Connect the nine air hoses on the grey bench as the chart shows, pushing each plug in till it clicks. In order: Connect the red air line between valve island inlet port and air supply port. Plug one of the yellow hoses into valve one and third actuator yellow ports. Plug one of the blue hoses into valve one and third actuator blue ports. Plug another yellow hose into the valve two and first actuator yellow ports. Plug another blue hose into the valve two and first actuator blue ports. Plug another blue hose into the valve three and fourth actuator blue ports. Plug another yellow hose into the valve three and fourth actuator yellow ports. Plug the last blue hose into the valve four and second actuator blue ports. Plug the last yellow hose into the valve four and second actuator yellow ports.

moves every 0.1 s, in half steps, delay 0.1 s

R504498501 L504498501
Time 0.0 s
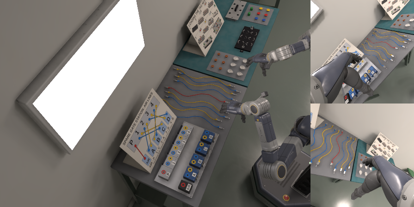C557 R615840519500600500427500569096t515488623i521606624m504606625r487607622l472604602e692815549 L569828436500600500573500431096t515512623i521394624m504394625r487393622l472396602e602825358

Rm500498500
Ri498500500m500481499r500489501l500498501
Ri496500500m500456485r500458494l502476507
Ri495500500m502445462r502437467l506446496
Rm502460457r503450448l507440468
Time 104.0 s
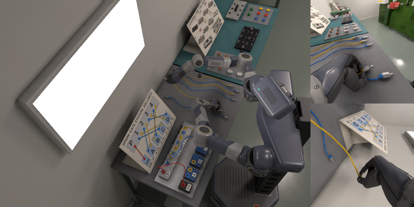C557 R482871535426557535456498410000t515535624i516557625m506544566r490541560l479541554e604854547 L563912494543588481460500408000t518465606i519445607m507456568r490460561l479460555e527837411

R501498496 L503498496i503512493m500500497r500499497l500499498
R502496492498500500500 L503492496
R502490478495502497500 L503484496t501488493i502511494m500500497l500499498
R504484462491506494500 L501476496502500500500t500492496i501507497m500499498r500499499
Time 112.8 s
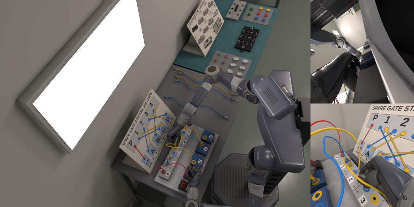C557 R489892426506582443401497486000t517535624i516557626m506544567r490541560l479540554e553853526 L508893391452513587413510451000t515463607i519444609m507454563r489457556l478458551e581887317

R504496499 L503496505
R504496501t500512497i502488496m500500498r500501498l500501498 L504494503
R504496501t500510497i502490497m500500497r500501498
R504496501t500506498i501494498 Lt502489494i502511494m500500499
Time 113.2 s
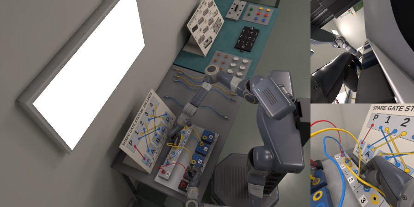C557 R489892426506582443401497486000t516536624i516556625m506544567r490542559l478541553e553853526 L508893391452514587414510451000t516463607i519445608m507454563r489457556l478458551e581887317

Rt500506498i501493498m500500499 Lt502491495i502510495
Rm500500501 Lt502489494i502511494
Rr500500501l500500501 Lm500501500
Rt501503499i501496498m500500502r500500502 Lt501492495i499508494m500501503r500501502l500501501
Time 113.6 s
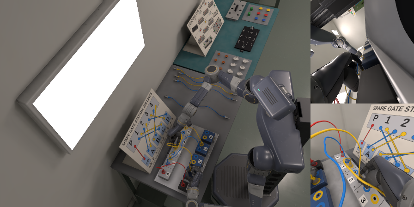C557 R489892426506582443401497486000t515536624i516557626m506544564r490542558l478541552e553853526 L508892391452514587414510451000t517464607i521445609m507454562r489457556l478458551e582887317

Rt500498500i500502499m500500504r500500503l501497503 Lt500500499i498500497m500501506r500501503l501502505
Rt500495500i499506499r500498506l500499503 Lt500505500i498493499m499501509r500502508l500501505
Rt500495500i499506500l500499502 Lt500506500i498491500m499499507r500501505l501502507
Rt500496500i499505500m500500502l500500502 Lt500506500i498492501m500500506
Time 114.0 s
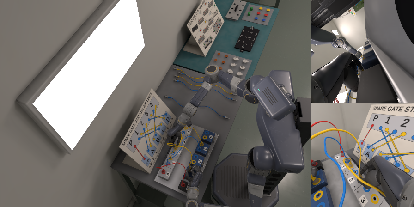C557 R489892426506582443401497486003t515534624i516559625m507544569r490542561l479539555e553853526 L508892391452514587414510451001t517465607i519443607m507456568r490459560l478460555e581887317

Rm500500502r500500502 Lt500502500i499497500r500500502
Ri500501500m500500502l500500502
Rm500500502 Li500501500r500500502
Rm500500502l500500502 Lr500500502
hold
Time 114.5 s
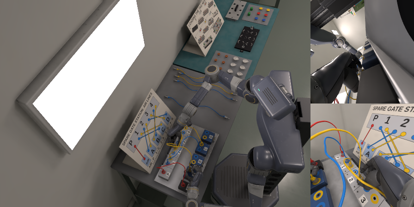C557 R489892426506582443401497486009t515530624i515564625m507544572r490540566l478539558e553853527 L508892392452514587414510451009t517470607i518436608m507456574r490459565l479461559e581887317

R501494504m500500502 L505498497r500501501
R500488508l501500501 L508496489
R501478515e504482509 L514490482498500498500
R500468520502498502500e505472513 L517482477496500497500
R497458524505496505500 L520472480491498496500
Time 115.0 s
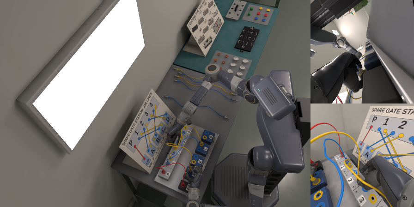C557 R489889428506582443401497486009t515530624i515564625m507544574r490540566l479539560e554851528 L509891389452515587414510451009t517470607i518436608m507456574r490460566l479461559e583887316

R495450525509494506500 L521464488483496494500
R493448525513492507500 L520466504475492493500
R492452521516490509500 L517472518469490494500
R490456518516488509500 L517482528466488497500
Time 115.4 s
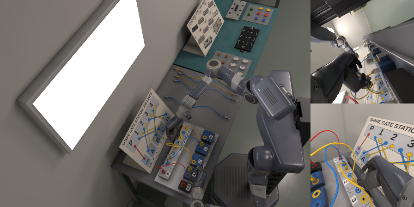C557 R487880433505586449402494481009t515530624i515564625m507544574r490540566l479539560e555843530 L513885387450527582416507446009t517470607i518436608m507456574r490460566l479461559e587881311

R491460516516486509500e495462497 L516488532465486499500e499480485
R491460516516486509500e495464497 L518490532467484500500e493456474
R491458516515486509500e497470495 L518490532470482498500e490460478
R491458516514484511500 L518486530471480494500e472430468
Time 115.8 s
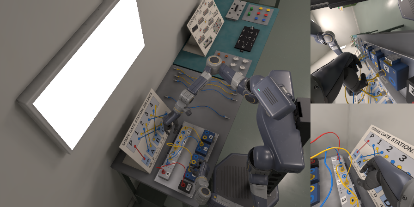C557 R485872437503591459404491472009t515530624i515564625m507544574r490540566l479539560e554835530 L516883392444546569421496439009t517470607i518436608m507456574r490460566l479461559e586873305

R491458516516484511500 L516480530471478492500e456412467
R492460521518484514500 L518476532474476489500
R497464524519482516500 L519470536479476484500
R504472529521482518500 L524466544482476478500
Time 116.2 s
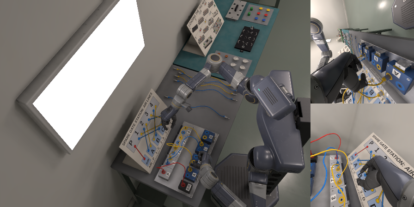C557 R482862441499596472410486458009t515530624i515564625m507544574r490540566l479539560e553829529 L519880398437564544432484428009t517470607i518436608m507456574r490460566l479461559e577856300

R510480533521484518500 L525462550487478473500
R517490536521486518500 L524458554492484468500
R523498535520488520500e530488522 L523454556495488464500
R524502533520490520500e532488523 L522446551497492463500
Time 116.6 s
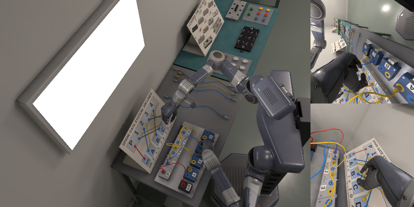C557 R483858449488598487419482445009t515530624i515564625m507544574r490540566l479539560e557827532 L524873408446580527441488420009t517470607i518436608m507456574r490460566l479461559e558836303

R524504531522492521500e531490520 L521438547499496463500
R525504529522492521500e533490521 L517432546499500463500
R525504529522494521500e533486519 L517430546499504463500
R525504529522494521500 L516432550497506463500
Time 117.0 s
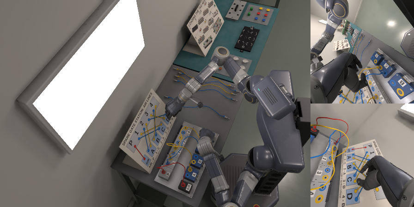C557 R487859456472596501426479436009t515530624i515564625m507544574r490540566l479539560e565824537 L529860418469592524443502418009t517470607i518436608m507456574r490460566l479461559e544825313

R527504530522494521500e529506518 L518436553495506464500e438486573
R523504529521494518500e523524517 L518452551492506470500e442496576
R519502526518494514500e520520514 L517468546490504478500e456492567
R514502519513496509500 L514484533491500486500e472488547
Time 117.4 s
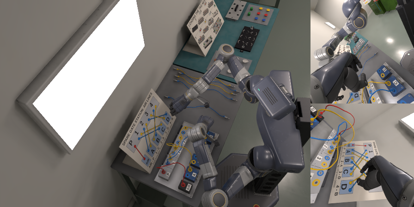C557 R492859463458589515432479430009t515530624i515564625m507544574r490540566l479539560e572825541 L533847430495598521441514420009t517470607i518436608m507456574r490460566l479461559e531822327

R510500510507498505500 L510494520493500493500
L507498507
R502498498502500500500 L504500501500500500500
hold
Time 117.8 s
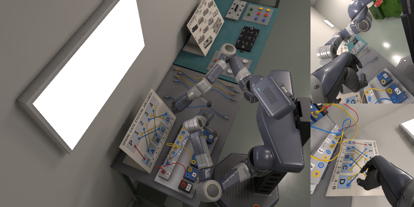C557 R493860467453586519434481427009t515530624i515564625m507544574r490540566l479539560e575826543 L536845435503599516442514420009t517470607i518436608m507456574r490460566l479461559e527819335

hold
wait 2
R502500498
R503500496 L501500496
hold
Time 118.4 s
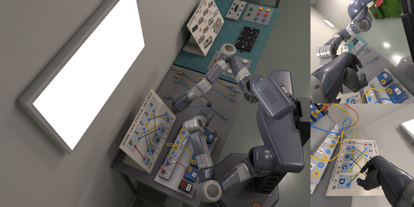C557 R493860467453586520434481427009t515530624i515564625m507544574r490540566l479539560e574825543 L536845435503599516442514420009t517470607i518436608m507456574r490460566l479461559e527819335

hold
hold
hold
Re494516499
Re492532500
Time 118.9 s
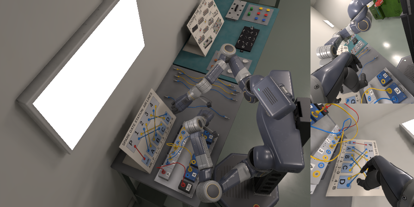C557 R493860466453586520434481427009t515530624i515564625m507544574r490540566l479539560e574825542 L535845435503599516442514420009t517470607i518436608m507456574r490460566l479461559e527820334

hold
hold
hold
hold
B498495500
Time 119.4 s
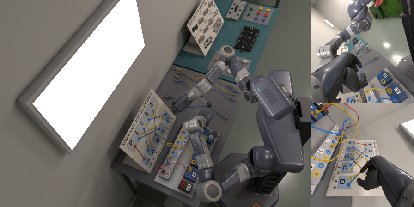C557 R493860466453586520434481427009t515530624i515564625m507544574r490540566l479539560e573829542 L535845435503599516442514420009t517470607i518436608m507456574r490460566l479461559e527820334

B494483500
B488468500
L510498512 B484456500
B482450500
